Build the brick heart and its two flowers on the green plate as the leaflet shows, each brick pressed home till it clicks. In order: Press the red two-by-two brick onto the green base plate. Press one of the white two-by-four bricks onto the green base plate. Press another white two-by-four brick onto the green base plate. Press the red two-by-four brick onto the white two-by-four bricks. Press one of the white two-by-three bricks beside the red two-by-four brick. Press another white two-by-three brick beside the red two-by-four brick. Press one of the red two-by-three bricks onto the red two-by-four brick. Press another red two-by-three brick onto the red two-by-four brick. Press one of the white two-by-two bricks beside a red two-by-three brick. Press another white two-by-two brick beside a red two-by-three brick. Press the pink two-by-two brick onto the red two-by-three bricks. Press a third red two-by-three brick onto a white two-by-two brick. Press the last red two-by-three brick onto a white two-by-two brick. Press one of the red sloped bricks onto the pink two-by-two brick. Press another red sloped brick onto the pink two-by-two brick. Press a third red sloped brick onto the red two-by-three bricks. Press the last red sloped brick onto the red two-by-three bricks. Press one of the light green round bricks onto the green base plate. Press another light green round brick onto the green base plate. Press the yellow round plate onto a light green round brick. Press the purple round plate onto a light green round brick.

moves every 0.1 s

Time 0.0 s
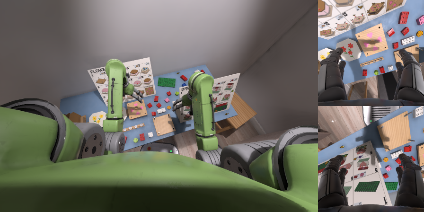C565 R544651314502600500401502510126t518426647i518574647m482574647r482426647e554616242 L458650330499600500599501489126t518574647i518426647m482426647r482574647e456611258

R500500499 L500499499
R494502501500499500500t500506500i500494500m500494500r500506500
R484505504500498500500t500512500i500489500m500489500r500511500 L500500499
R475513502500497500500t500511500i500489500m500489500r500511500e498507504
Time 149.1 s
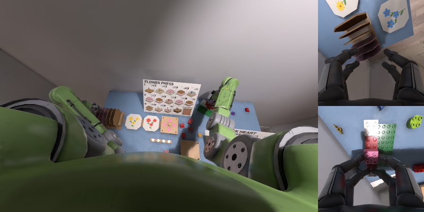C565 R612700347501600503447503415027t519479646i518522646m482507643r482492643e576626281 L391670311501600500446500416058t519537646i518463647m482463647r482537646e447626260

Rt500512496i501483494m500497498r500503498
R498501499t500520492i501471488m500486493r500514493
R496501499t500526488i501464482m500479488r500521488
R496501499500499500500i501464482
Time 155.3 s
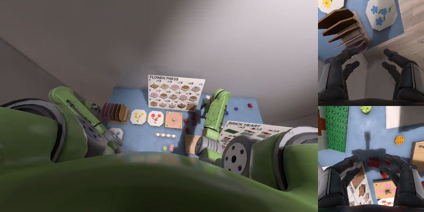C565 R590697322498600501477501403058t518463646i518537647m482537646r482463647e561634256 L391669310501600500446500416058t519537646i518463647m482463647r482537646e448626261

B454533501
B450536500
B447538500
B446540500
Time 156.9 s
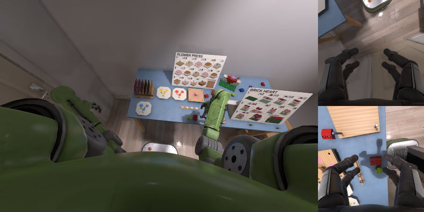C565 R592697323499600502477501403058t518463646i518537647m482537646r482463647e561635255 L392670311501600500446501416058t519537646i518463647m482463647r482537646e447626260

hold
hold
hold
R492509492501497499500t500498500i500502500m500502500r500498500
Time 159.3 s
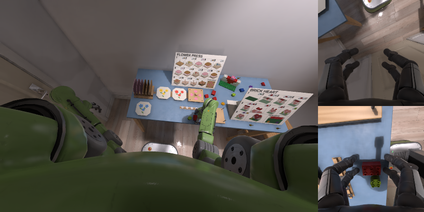C565 R585719319499600502485502401062t518461646i518539647m482538646r482461647e558639251 L391670311501600500446500416058t519537646i518463647m482463647r482537646e447626260

hold
hold
hold
Rm500491501r500510501
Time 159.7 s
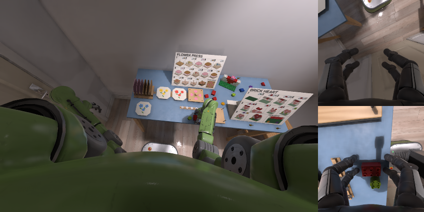C565 R585719319499600502485502401062t518461646i518539647m482538646r482461647e558639251 L391670311501600500446500416058t519537646i518463647m482463647r482537646e447626260

Rm500488499r500513499
Rm500486498r500514498
Rm500486497r500514497
Rm500486497r500514497
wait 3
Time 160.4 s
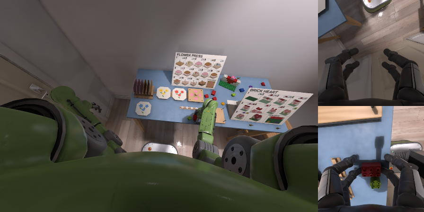C565 R585719319499600502485502401062t518461646i518539647m482530646r482471646e558639251 L391670311501600500446500416058t519537646i518463647m482463647r482537646e447626260

hold
R502498498
R504496497
R506496495
R507498494500499500500
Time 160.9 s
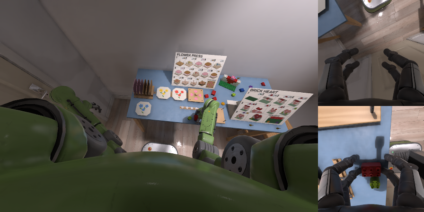C565 R587718318499600503485502401062t518461646i518539647m482530646r482471646e558639250 L391670311501600500446500416058t519537646i518463647m482463647r482537646e447626260

R507499493
R507500493
R506502494500500499500
R504503496
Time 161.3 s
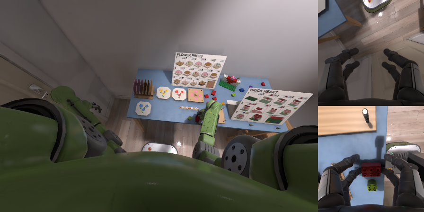C565 R589718316500600503485502401062t518461646i518539647m482530646r482471646e558639249 L391670311501600500446500416058t519537646i518463647m482463647r482537646e447626260

hold
R501500499
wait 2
Rm500490498r500510498
Rm500497500r500503500
Rm500501500r500499500
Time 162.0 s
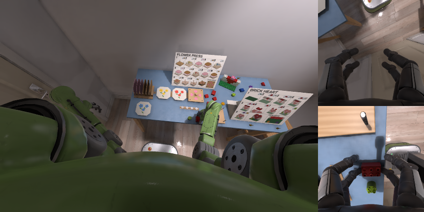C565 R590719316500600502485502401062t518461646i518539647m482530646r482470647e558639249 L391670311501600500446500416058t519537646i518463647m482463647r482537646e447626260

Rt500498500i500502500m500501500r500499500
Rt500497500i500503500m500502500r500498500
Rt500496500i500504500m500502500r500498500
Rm500503500r500497500
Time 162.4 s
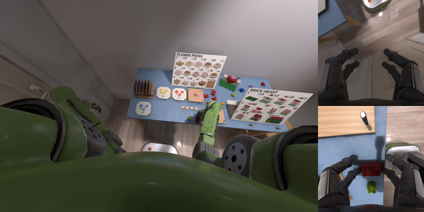C565 R590719316500600502485502401068t518458646i518542647m482533646r482468647e558639249 L391670311501600500446500416058t519537646i518463647m482463647r482537646e447626260

Rt500499500i500501500m500507500r500494500
Rt500502500i500499500m500508500r500492500
hold
R500497499r500496500
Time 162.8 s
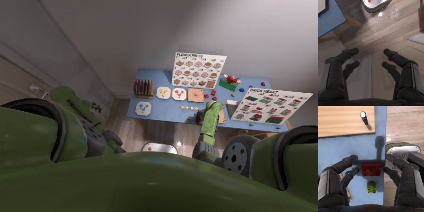C565 R590719316500600502485502401067t518459646i518542647m482540646r482460647e558639249 L391670311501600500446500416058t519537646i518463647m482463647r482537646e447626260

R500487499500501500500i500499500
R500476499500504500500
R500472499500515500500
R500473499500526501500
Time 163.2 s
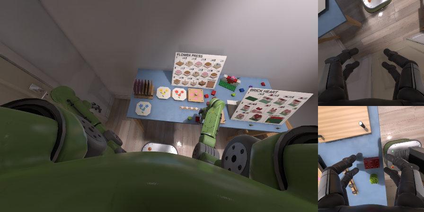C565 R590709316501600503470503405066t518459646i518541647m482541646r482460647e557638248 L391670311501600500446500416058t519537646i518463647m482463647r482537646e447626260

R500474499500531501500
R500473500499533500500
R499473499499534500500
R498475500500533501500
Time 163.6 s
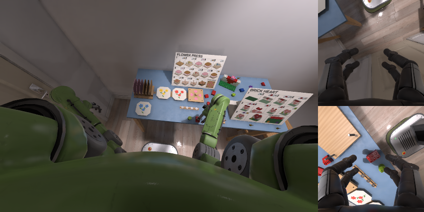C565 R589697316502600503427503431066t518459646i518541647m482541646r482460647e557637247 L391670311501600500446500416058t519537646i518463647m482463647r482537646e447626260

R495486501500533501500
R492499502499533500500
R492513501499533500500
R495522501500533500500
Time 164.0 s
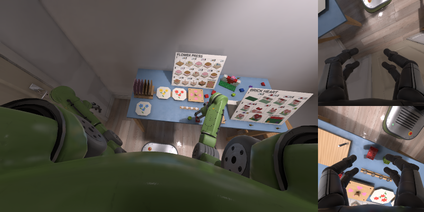C565 R586699318502600501403502475066t518459646i518541647m482541646r482459647e557638247 L391670311501600500446500416058t519537646i518463647m482463647r482537646e447626260

R497524499501530501500
R499521499501526500500
R500516498500520500500
R500511499501514500500
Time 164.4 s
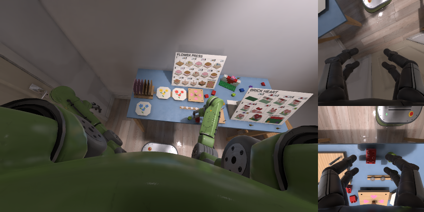C565 R585707318502600500401502511066t518459646i518541647m482541646r482459647e557640247 L391670311501600500446500416058t519537646i518463647m482463647r482537646e447626260

R500505499501507500500
R500501499500502500500
hold
hold
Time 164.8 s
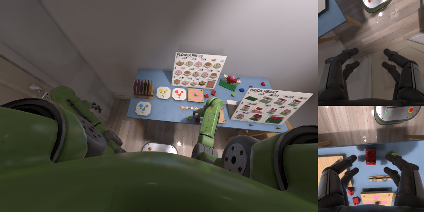C565 R585708319502600500401502515066t518459646i518541647m482541646r482459647e557640247 L391670311501600500446500416058t519537646i518463647m482463647r482537646e447626260

R500505499t500503500i500497500m500497500r500503500
R500512498501500500500t500505500i500495500m500495500r500505500
R500517498t500505500i500495500m500495500
R500518498t500505500i500495500m500495500r500505500
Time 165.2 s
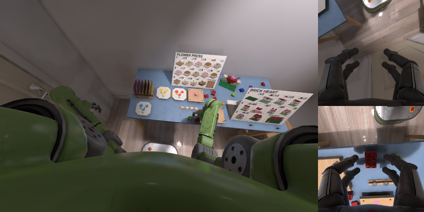C565 R585713318502600501401502515058t518463646i518538647m482537646r482463647e557641247 L391670311501600500446500416058t519537646i518463647m482463647r482537646e447626260

R500516499t500505500i500495500m500495500r500505500
R500511499t500502500i500496499r500504499
R500505499t500510498i500484497m500484497r500516497
Rt500502500i500497500m500497500r500503500
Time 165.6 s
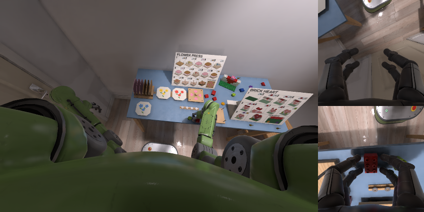C565 R585718318502600501401502515044t518469646i518530646m482529646r482471646e557641247 L391670311501600500446500416058t519537646i518463647m482463647r482537646e447626260

R500500499t500499501i500502501m500502501r500497501
hold
Rt500502500i500497500m500498500r500503500
R501500499t500509500i500490500m500490500r500511500
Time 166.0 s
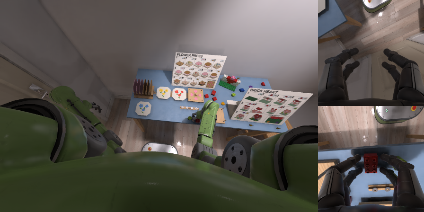C565 R585718318502600501401502515042t518471647i518529647m482528647r482472647e557641248 L391670311501600500446500416058t519537646i518463647m482463647r482537646e447626260

Rt500512500i500488500m500488500r500512500
R501500499t500512500i500488500m500488500r500512500
Rt500500499i500498499m500498499r500502499
Rt500503498i500493497m500493497r500507497
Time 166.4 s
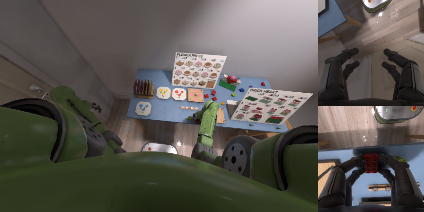C565 R586718318502600501401502515029t518477647i518522647m482522647r482478647e557641248 L391670311501600500446500416058t519537646i518463647m482463647r482537646e447626260

R500499500t500507497i500488495m500487495r500512495
R500488501t500509497i500488496m500487495r500513495
R500476501t500508497
R502471505500498500500m500488496
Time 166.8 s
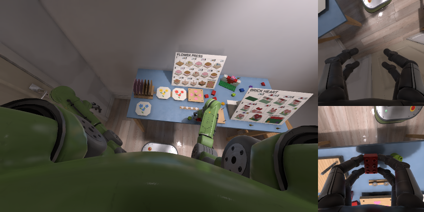C565 R585713319502600501401502515027t518478646i518521646m482521646r482479646e557641247 L391670311501600500446500416058t519537646i518463647m482463647r482537646e447626260

R505470513500497500500
R510470524500496500500
R516470534500495501500
R519472541499494501500
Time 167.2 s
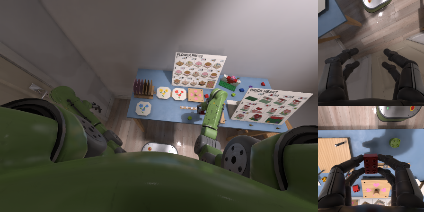C565 R591699331502600502400502507027t518478646i518521646m482521646r482479646e561638257 L391670311501600500446501416058t519537646i518463647m482463647r482537646e447626260

R520474545499494500500
R519478543500494500500
R517482539501495500500
R514489530501496499500
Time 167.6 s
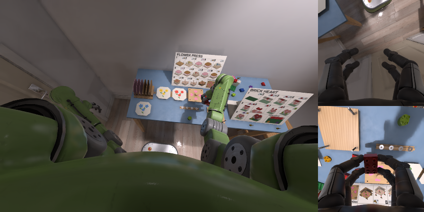C565 R598691347501600501400501500027t518478646i518521646m482521646r482479646e569630275 L391670311501600500446500416058t519537646i518463647m482463647r482537646e447626259

R511494522501497499500
R505497511
R502498503
R500500499500500500500
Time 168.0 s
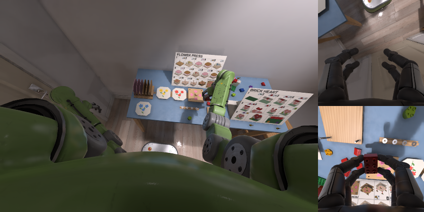C565 R601690354502600501400502497027t518478646i518521646m482521646r482479646e572627282 L391670311501600500446500416058t519537646i518463647m482463647r482537646e447626259

hold
R500499499
hold
B503496500
B509490500
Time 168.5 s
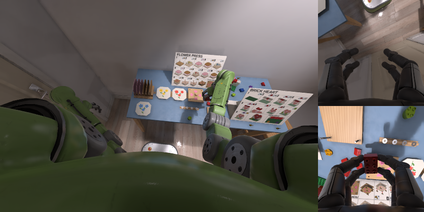C565 R601689354502600501400502497027t518478646i518521646m482521646r482479646e572627282 L392670311501600500446501416058t519537646i518463647m482463647r482537646e447626260

B515483500
B520476501
B525469501
B530463501
